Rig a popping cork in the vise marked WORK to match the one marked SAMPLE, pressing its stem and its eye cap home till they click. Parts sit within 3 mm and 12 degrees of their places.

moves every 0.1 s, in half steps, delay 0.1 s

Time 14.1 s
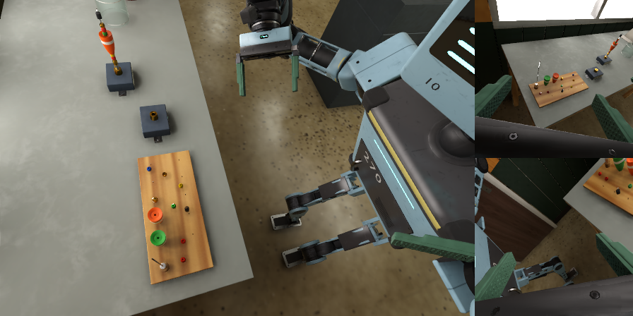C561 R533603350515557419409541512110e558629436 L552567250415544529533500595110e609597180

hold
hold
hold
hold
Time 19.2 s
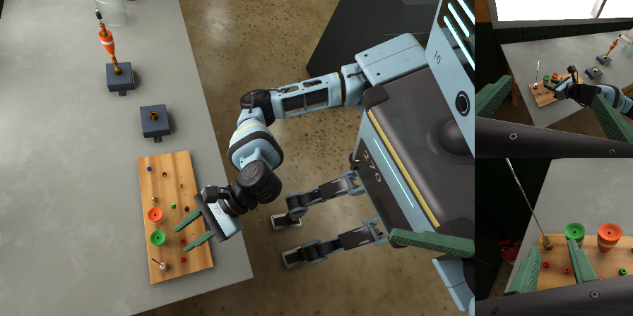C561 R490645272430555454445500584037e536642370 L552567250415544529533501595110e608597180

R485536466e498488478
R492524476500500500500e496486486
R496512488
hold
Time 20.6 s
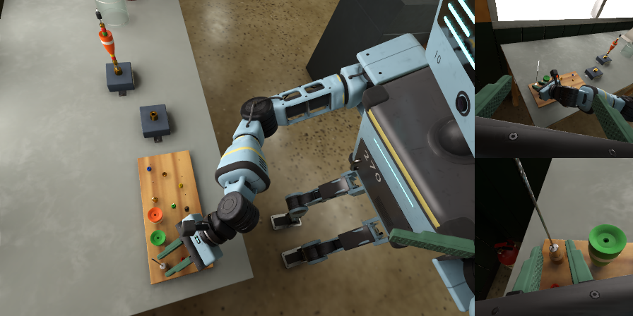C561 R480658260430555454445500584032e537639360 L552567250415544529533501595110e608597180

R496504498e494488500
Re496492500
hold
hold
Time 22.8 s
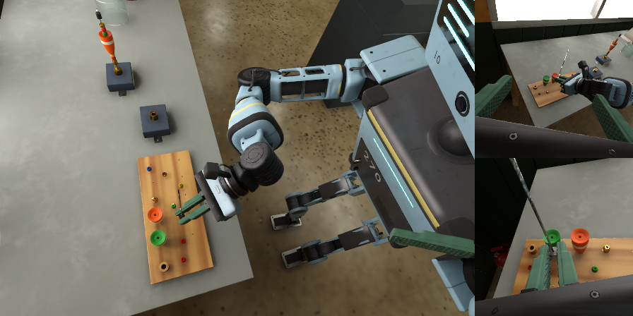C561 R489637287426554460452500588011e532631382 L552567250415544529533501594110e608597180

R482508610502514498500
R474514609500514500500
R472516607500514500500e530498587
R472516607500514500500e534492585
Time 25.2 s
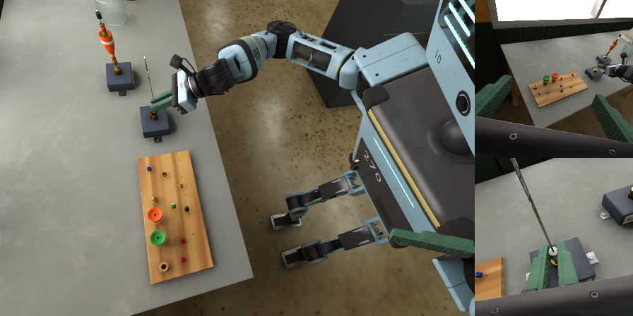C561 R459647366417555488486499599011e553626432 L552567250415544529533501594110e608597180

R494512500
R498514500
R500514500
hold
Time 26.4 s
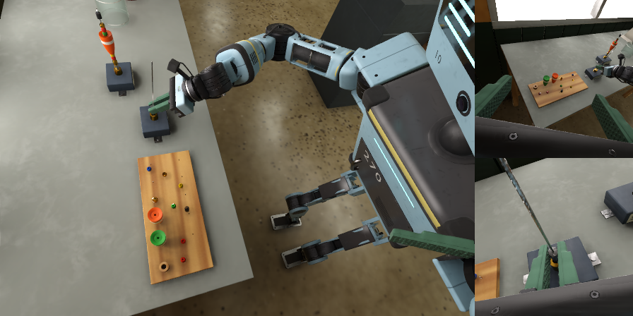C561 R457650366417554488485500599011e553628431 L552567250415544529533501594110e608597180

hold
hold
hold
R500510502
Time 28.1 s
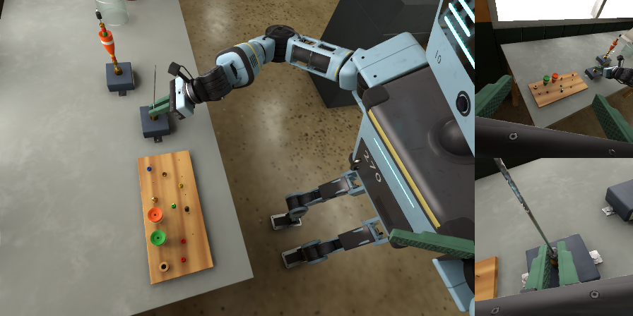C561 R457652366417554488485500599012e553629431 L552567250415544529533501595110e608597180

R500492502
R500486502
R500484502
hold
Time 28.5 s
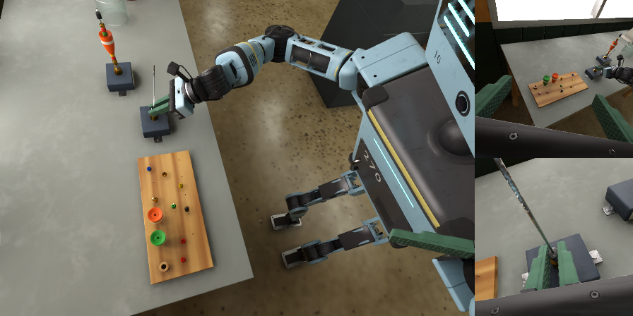C561 R457652366418555488485500599012e553629431 L552567250415544529533501595110e608597180

hold
hold
hold
hold
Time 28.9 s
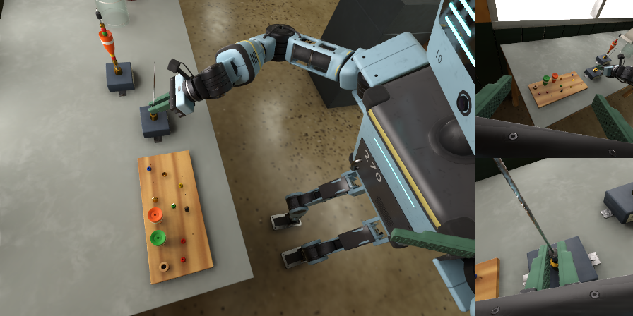C561 R457650366417554488486499599012e553628431 L552567251415544529533501594110e608597180

R500512500
R500520500
R500524502
R500518502
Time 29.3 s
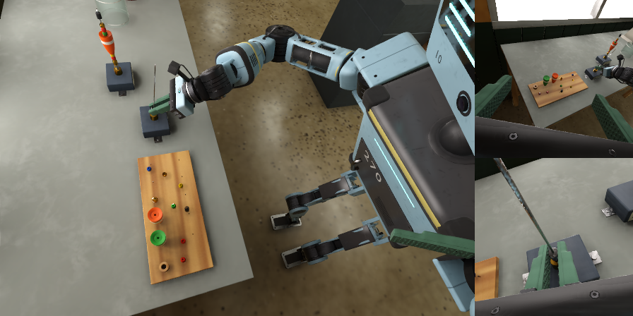C561 R457652366417554488485500599012e553629431 L552567250415544529533501594110e608597180

R500524502
R500530502
hold
hold
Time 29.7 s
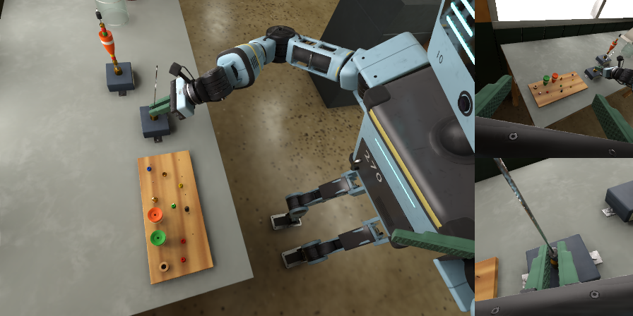C561 R458652366415552488485500599012e554630431 L552567250415544529533501594110e608597180

R500522502
R500512502
R500506502
R500502502e496490500
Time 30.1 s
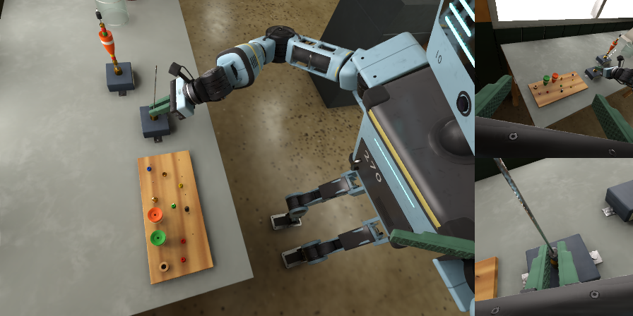C561 R457652366416553488485500599012e553630431 L552567250415544529533501595110e608597180

R500500502
hold
hold
R500492502
R500486504
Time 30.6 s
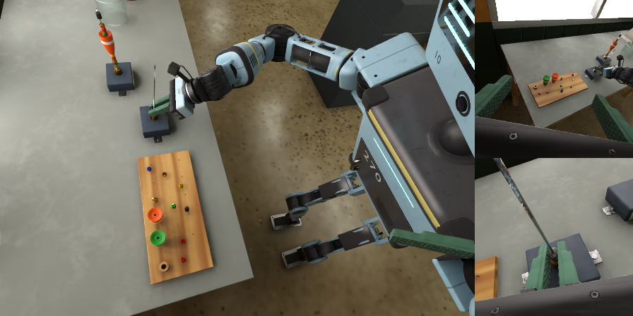C561 R457652366417554488485500599012e553629431 L552567250415544529533501595110e608597180

R500484504
hold
hold
hold
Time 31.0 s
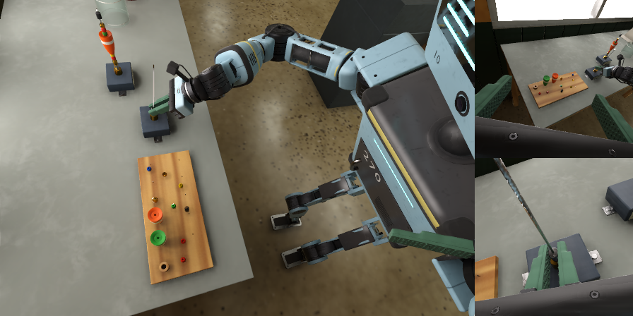C561 R457651366417555488485500599012e553628431 L552567250415544529533501594110e608596180

R500508502
R500520502
R500522502
R500520502
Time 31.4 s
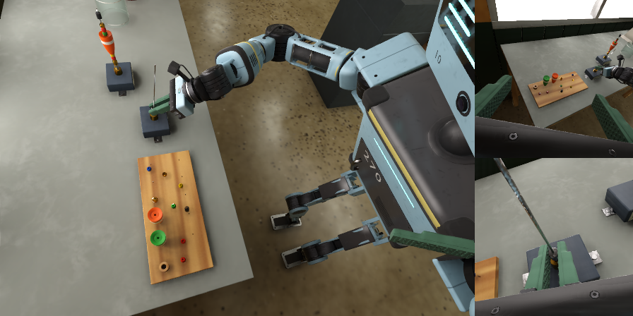C561 R457652366417554488485500599012e553629431 L552567250415544529533501594110e608597180

R500526502
R500532502
R500534502
R500532502
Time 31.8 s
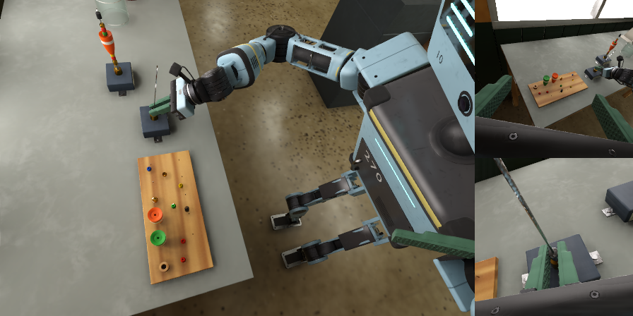C561 R458652366415552488485500599012e554630431 L552567250415544529533501594110e608597180

R500524502
R500514504
R500506502
R500500502
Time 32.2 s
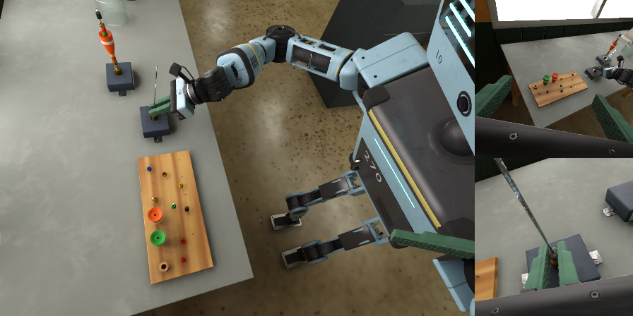C561 R457652366416553488485500599012e553629431 L552567250415544529533501595110e608597180

hold
hold
R500490502
R500484502
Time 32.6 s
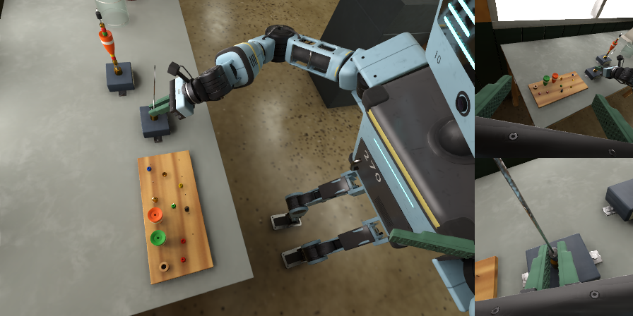C561 R457653366417555488485500599012e553629431 L552567250415544529533501595110e608597180

R502482502
hold
hold
hold
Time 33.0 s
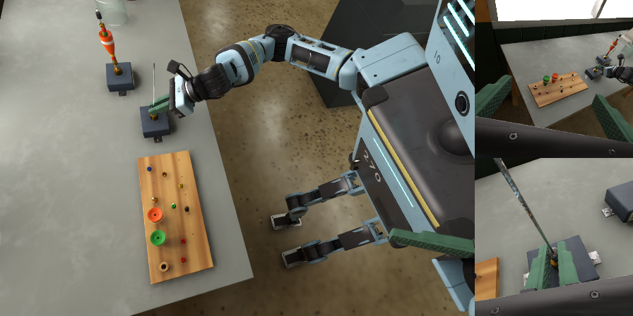C561 R458650366417555488485500599012e553628431 L552567250415544529533501594110e608596180

R498502500
hold
hold
R498502500
hold
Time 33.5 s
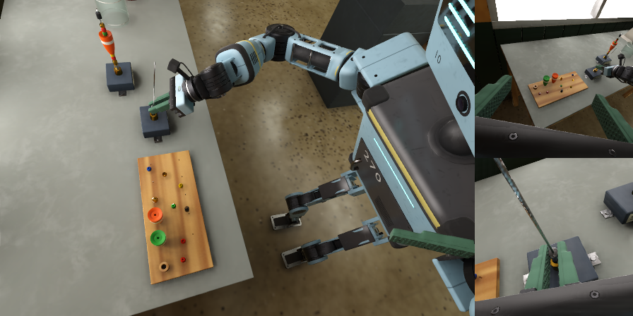C561 R458650366417554488486499599012e553628431 L552567250415544529533501594110e608597180

hold
hold
R498502500502500488500
R498504498502500476500
R498508498502500476500
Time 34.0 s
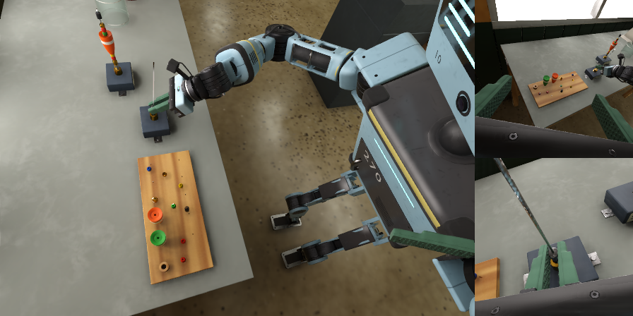C561 R457650366419557488485500599012e552628431 L552567251415544529533501594110e608597180

R500512500502500484500
R500516500502500492500
R500520500
R500518500
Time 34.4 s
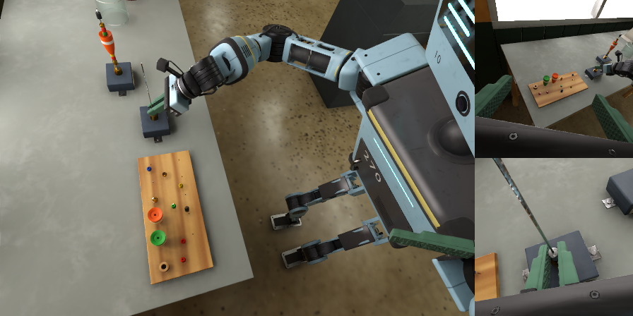C561 R457653366427567489485500599012e549628428 L552567250415544529533501595110e608597180

R500514500
R500514500
hold
hold
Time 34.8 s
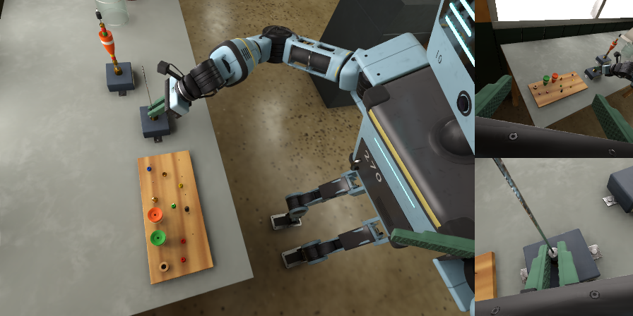C561 R457654366426566489485500599012e550628428 L552567250415544529533501594110e608597180

R500508500
R502504500
R502498500
R502492500e498490502
hold
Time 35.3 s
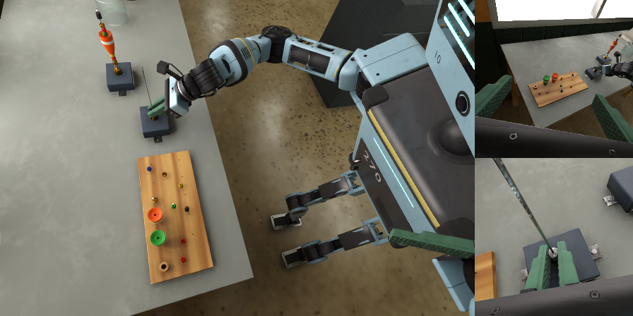C561 R457654366427567489486500599012e549627428 L552567250415544529533501595110e608597180

hold
hold
R502496500
R502494500
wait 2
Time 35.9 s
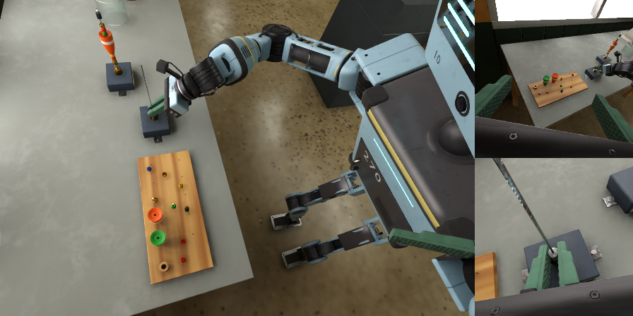C561 R457653366427567489486500599012e549626428 L552567250415544529533501594110e608597180

hold
R502492502
R502486502
R502482502
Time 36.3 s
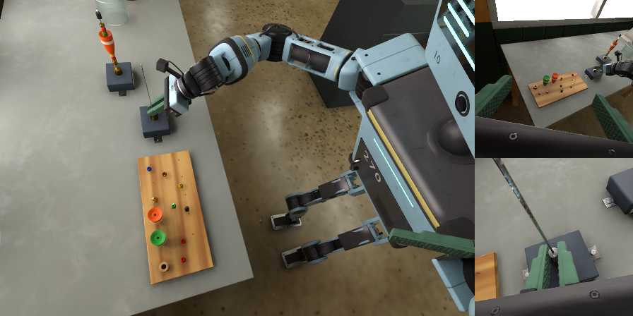C561 R457652366427567489485500599012e549626428 L552567250415544529533501594110e608597180

R502486502
R502496500
R500506500
R500516500
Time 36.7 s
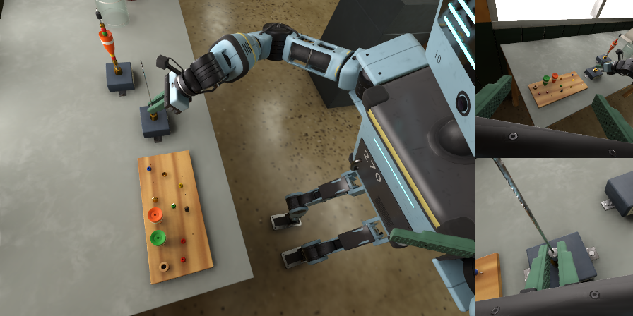C561 R457651366427567489485500599012e549626428 L552567251415544529533501594110e608597180

R500522500
R502526500
R502516500500500500515
hold
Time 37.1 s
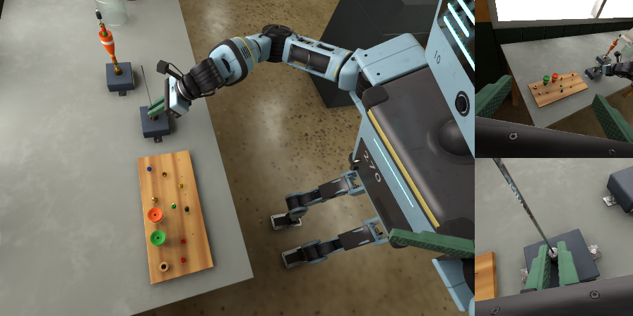C561 R457654366427567489486500599012e549627428 L552567250415544529533501594110e608597180

hold
hold
hold
R498496500500500506500
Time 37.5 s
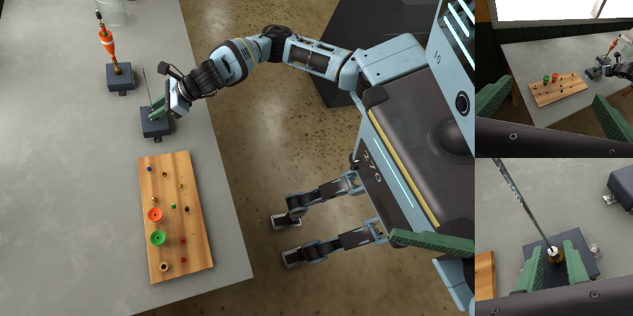C561 R457655366427567489485500599027e550627428 L552567251415544529533501594110e608597180

R498492500498500514500
R498490500496500516500
R498490498496500516500
hold
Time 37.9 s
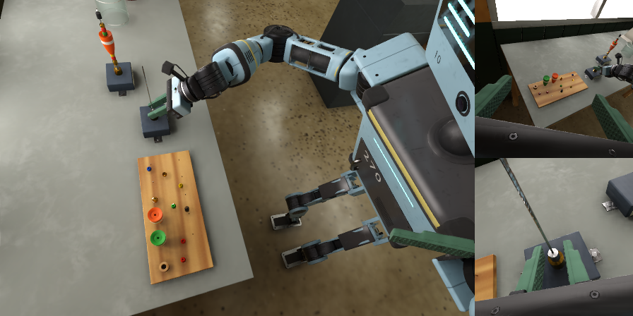C561 R457653366420558488486500599027e552629430 L552567251415544529533501594110e608597180

hold
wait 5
R502498500
hold
hold
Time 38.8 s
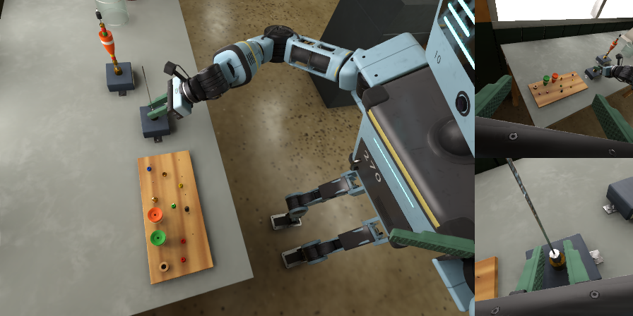C561 R457653366419558488486500599027e552629430 L552567250415544529533501594110e608597180

hold
R498500502500500502495
R498498502500500502473
R498500502
hold
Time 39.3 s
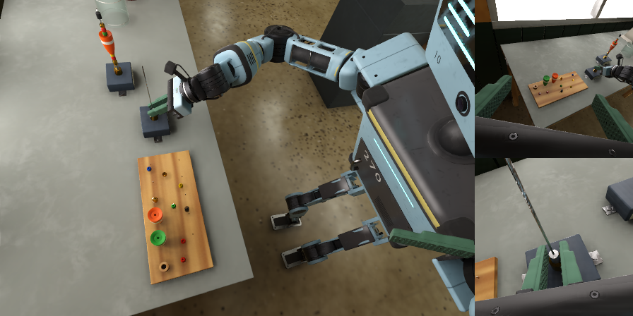C561 R457652366419557488486500599012e552629430 L552567250415544529533501594110e608597180

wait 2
R500504500
R498508500
R498512500
R498514500
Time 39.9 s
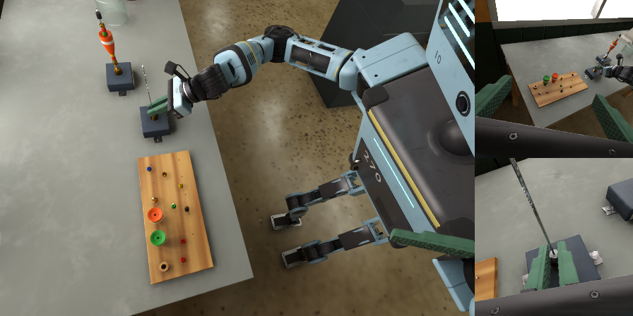C561 R456653366418556488485500599012e552629430 L552567250415544529533501594110e608597180

R496516500
R496518502
hold
hold
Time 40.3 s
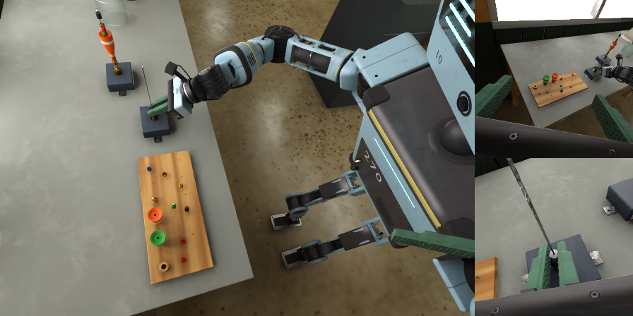C561 R457653366418556488485500599012e552629430 L552567250415544529533501594110e608597180

R498510502
R500504502
R500498502
R500492502
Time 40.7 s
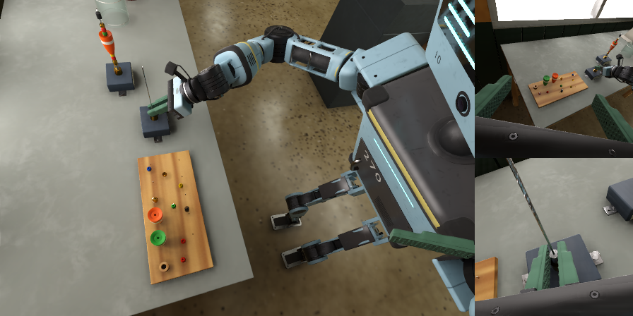C561 R457653366418556488485500599012e552629430 L552567250415544529533501595110e608597180

hold
hold
R500494502500500500518
R502496502
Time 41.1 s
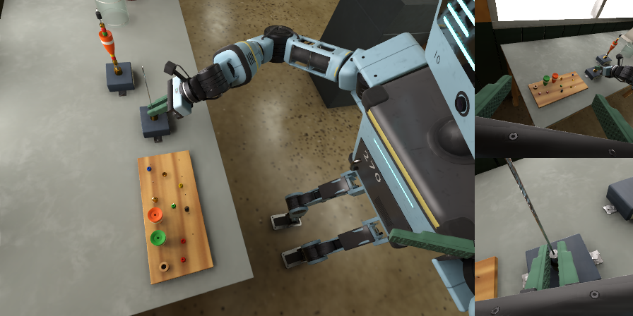C561 R457653366419557488485500599012e552629430 L552567250415544529533501595110e608597180

R518496504
R536500501e514490520
R552498489
R557498471500496500500
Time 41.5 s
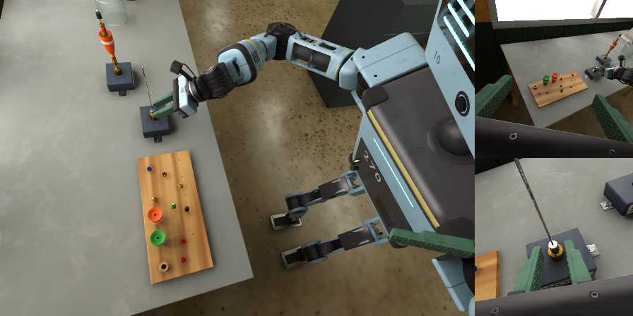C561 R463652366419557488485500599030e555627433 L552567251415544529533501594110e608597180

R541504437500492500500
R520508410502490500500
R514510396500488500500e459524441
R512508396500488500500e461520439
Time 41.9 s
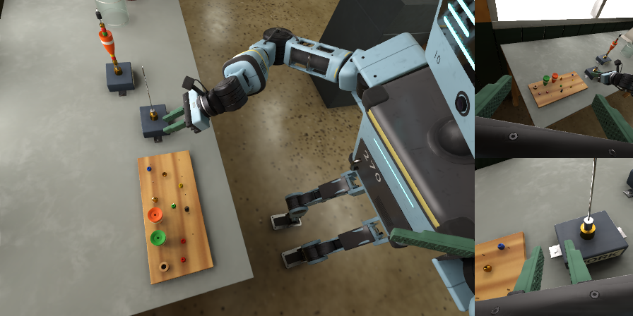C561 R470653351420557483479500598030e552631429 L552567251415544529533501595110e608597180

R514508398500488500500e463522437
R514510398500488500500e465522433
R512508398500488500500e469518431
R512506398500488500500e471514429
